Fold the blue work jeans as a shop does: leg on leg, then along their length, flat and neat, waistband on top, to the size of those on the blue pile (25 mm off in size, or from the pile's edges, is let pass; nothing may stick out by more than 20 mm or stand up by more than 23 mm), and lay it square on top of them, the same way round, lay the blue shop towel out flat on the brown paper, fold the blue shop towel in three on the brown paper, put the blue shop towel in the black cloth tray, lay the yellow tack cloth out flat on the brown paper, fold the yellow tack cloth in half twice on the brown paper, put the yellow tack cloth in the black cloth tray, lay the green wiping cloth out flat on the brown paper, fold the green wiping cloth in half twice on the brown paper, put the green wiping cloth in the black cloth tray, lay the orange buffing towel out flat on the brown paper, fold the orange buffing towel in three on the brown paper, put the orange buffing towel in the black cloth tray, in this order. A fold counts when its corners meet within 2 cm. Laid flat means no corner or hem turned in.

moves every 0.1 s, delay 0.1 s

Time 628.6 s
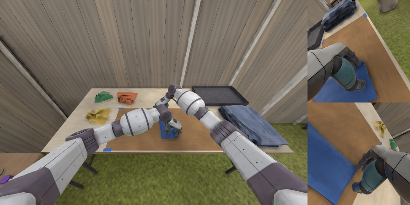C542 R518676423509596526402513484050t521523654i530593655m506593654e586613318 L534680361486599498402486483052t521477653i530403656m506407654e413621313 E500542

R523491491496507503500 L483488500500497498500i500504499
R527491488495509504500e527501488 L478488500501497497500i500504499e475495494
R530492487494510503500 L476488501501496497500
R531492488494510503500 L475488502500496497500
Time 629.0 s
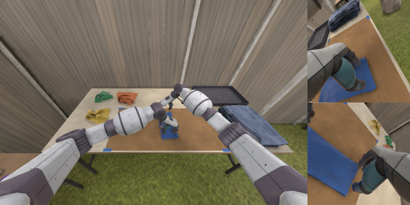C542 R528671418508598520401509495050t521523654i530593655m506593654e595613314 L526674362490599499403490478050t521477653i530407655m506407654e405619312 E500542

R531493488494510504500 L475489502500496497500
R531493487494510504500 L475489501500496497500
R531492487494511504500 L475489501500496497500
R531492487494511503500 L475489501501496497500
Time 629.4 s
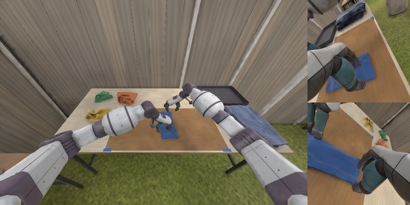C542 R542667412505599510401504510050t521523654i530593655m506593654e606614307 L515669363495600499404495472049t521477653i530407654m506407654e394617307 E500542

R531492487494510503500 L475489501501496497500
R530493487494510504500 L475489501500496497500
R523495490495508503500 L480492501500497498500
R511498495
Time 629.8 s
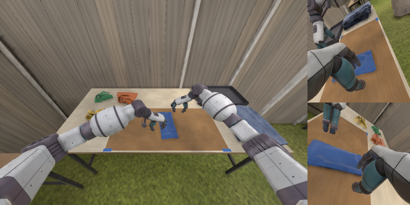C542 R555664407500600501403500525050t521523654i530593655m506593654e616613299 L505663363500600500406500466049t521477653i530407654m506407654e383615301 E500542

hold
hold
hold
hold
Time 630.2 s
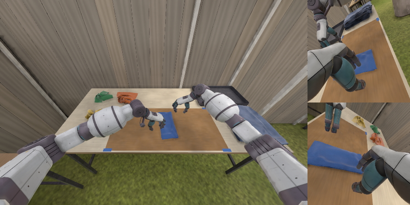C542 R556663406500600500404500526050t521523654i530593655m506593654e618613298 L504663363500600500406500466049t521477653i530407654m506407654e381615300 E500542

L500500499
R500500499 L499500499
hold
R500500500
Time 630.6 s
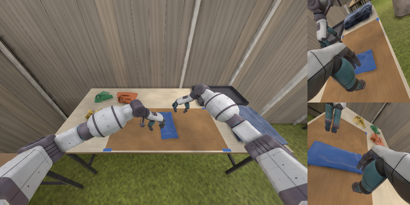C542 R556663406500600500404500526050t521523654i530593655m506593654e618613298 L503663363500600500406500466049t521477653i530407654m506407654e381615300 E500542

hold
hold
R485505505503495498500 L513505500500503502500
R470510510506490497500e481501516 L525511500499506503500
R463513513506488496500 L529514501499507504500
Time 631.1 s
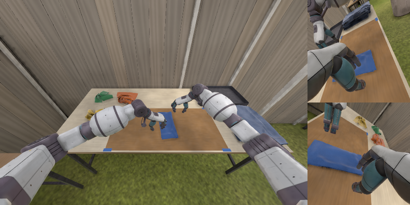C542 R551665408502600503402501521050t521523654i530593655m506593654e617614300 L507664363498600500405498469049t521477653i530407654m506407654e383615302 E500542

R465513513506488496500 L528513503499507504500
R465512512506488496500 L529512501499508503500
R466512511507489496500 L528512500500508503500
R465511512507489496500 L528512500500507503500e529500516
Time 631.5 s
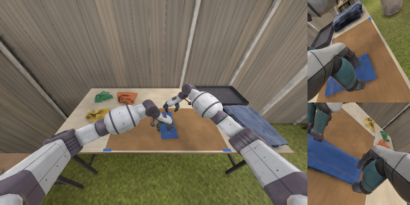C542 R537670413506599513400506504050t521523654i530593655m506593654e605614307 L519670363493600498402492480049t521477653i530407654m506407654e396617309 E500542

R466513512507488496500 L528513501499507503500
R466513512507488496500 L528512502499507504500
R468511511506489496500 L526513501500506503500
R480510506 L517511500500504502500
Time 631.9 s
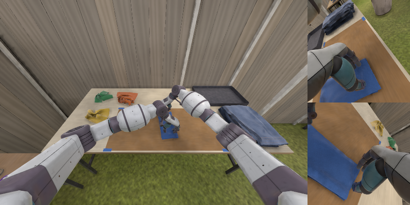C542 R522676419509597524402512487050t521523654i530593655m506593654e593614314 L531676364487599498401487491049t521477653i530407654m506407654e410617315 E500542

R494509502502498499500 L505509499
R500508500 L500508500
R500508499 L500509500
R500508500 L500510500
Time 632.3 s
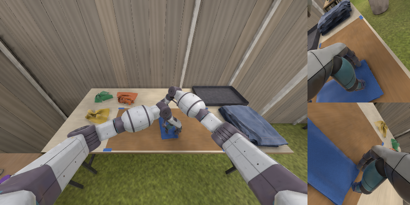C542 R518679421510596527402514483050t521523654i530593655m506593654e588615316 L534680364485599498401485493049t521477653i530407654m506407654e415618317 E500542

R500508500 L500509500
R500505500 L500506500
L499503499
hold
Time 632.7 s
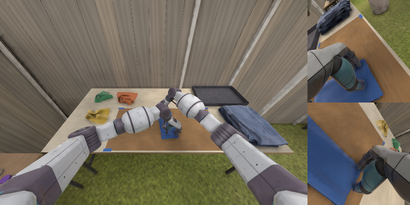C542 R518682421509596527402514483050t521523654i530593655m506593654e587616316 L534683364486599499401486493049t521477653i530408654m506408654e416619316 E500542

hold
L499503500i500499501
hold
R501501501i500500499
R501501503
R501501505 Li500498500
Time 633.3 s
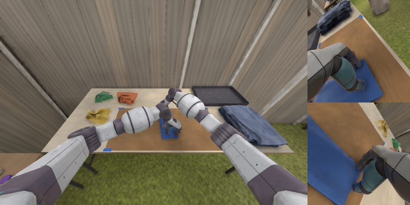C542 R519682421509596527402514484050t521523654i530593654m506593654e587616316 L534682364486599499401486493049t521477653i530408655m506407654e415619316 E500542

R501500506500500500500i501500500
R501500506 Lm499499501
R501500506
R500500506i500500501
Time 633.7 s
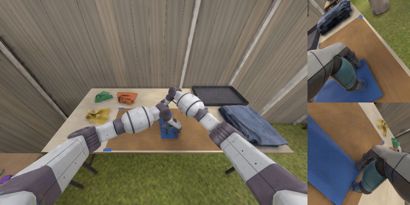C542 R519682423509596526402514483050t521523654i530593654m506593654e585615317 L534682364486599499401486493049t521477653i530408655m506408654e415620316 E500542

R500500506
R501500505 Li500497501m500498501
R501500505
R501501504
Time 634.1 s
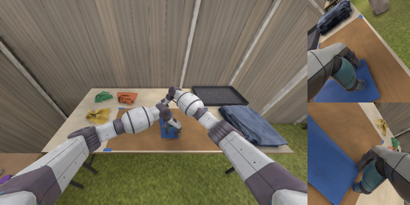C542 R519682425509596526402514483050t521523654i530592655m506593654e584614318 L534682364486599499401486493049t521477653i530408655m505407655e415620316 E500542

R501501503i499500500 Li500497500m501498500
hold
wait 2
R500497501i500501500
R500493501
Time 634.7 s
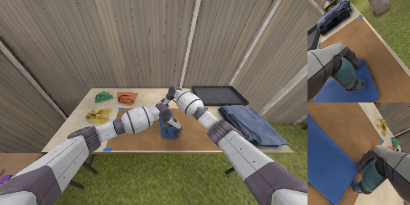C542 R519682425509596526402514483050t521523654i530593655m506593654e583614319 L534682364486599499401486493049t521477653i530407655m506407654e415619316 E500542

R500490501 L500501500
R500490500 L500497500
R500489500i500499500 L500493500
R502488500 L499489500500500500500m500501500
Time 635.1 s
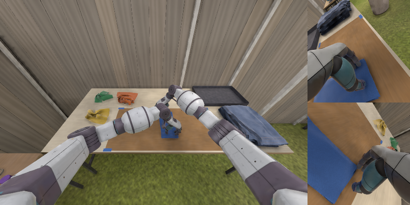C542 R519678425509596527402514483050t521523654i530593655m506593654e584613319 L534682364486599499401486493051t521477653i530406655m506406655e415619316 E500542

R509488497497502501500e511494499 L497488501500500499500i500502500
R518490494495505503500 L495489503500500498500
R527491492494507504500 L493490505500500497500
R530492491493507504500 L493490505501500496500
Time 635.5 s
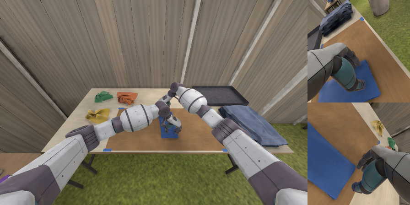C542 R524673424509597523402512487050t521523654i530592655m506593654e589611318 L533677364487599499401487493050t521477653i530406655m506407655e413618316 E500542

R531491491493507503500 L493491504500500496500
R530491490493508503500 L491491505500500496500
R531492490492508504500 L491491506500500496500
R531492491492507504500 L492491505500500496500
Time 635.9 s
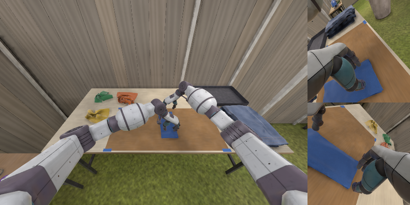C542 R536669419505599513400506497050t521523654i530592655m506593654e598611314 L530672367493600500400493493050t521477653i530407655m506407655e408617315 E500542

R530491492493507503500 L492492505500500497500
R528491492493507503500 L492492505500500497500
R517495494496505502500
R506500498 L498499500500500499500
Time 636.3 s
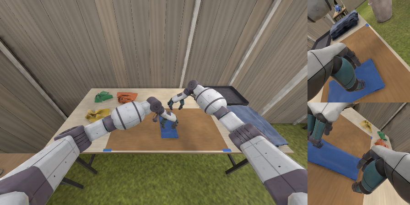C542 R549664415501600502400500508050t521523654i530592655m506593654e606610310 L526668369499600500400499493050t521477653i530407655m506407655e404616313 E500542

R500501500499500500500 L500500500
hold
hold
hold
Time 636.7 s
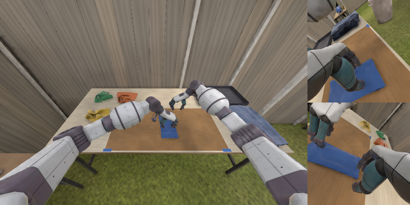C542 R551664414500600500400500510050t521523654i530592655m506593654e607610309 L526668369500600500400500493050t521477653i530407655m506407655e404616313 E500542

hold
L499500500
L498501500 B500498500
L496501500 B500496500
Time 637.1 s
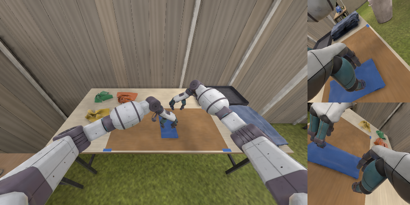C542 R551664414500600500400500510050t521523654i530592655m506593654e607610310 L526668369500600500400500493050t521477653i530407655m506407655e403616313 E500542

L495500500 B500495500
R501501500 L494500500 B500493500
L492500500 B500491500
L490501500 B500490500
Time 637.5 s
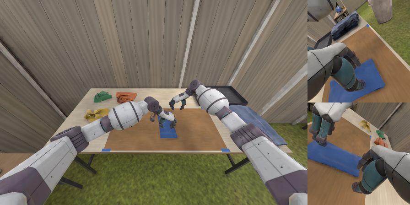C542 R551664414500600500400500510050t521523654i530592655m506593654e606610310 L523668369500600500400500493050t521477653i530407655m506407655e401616312 E500542

L489500500e490495498 B500489500
L487500500 B500488500
L486500501 B500486500
L486501499 B500485500
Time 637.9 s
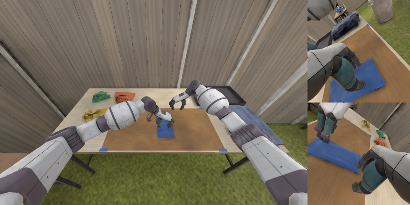C542 R551664415500600500400500510050t521523654i530592655m506593654e606610310 L518668370500600500400500493050t521477653i530407655m506407655e397615311 E500542

L485500500 B500485500
L485500500 B500484500
L484501500 B500484500
L484501500 B500484500
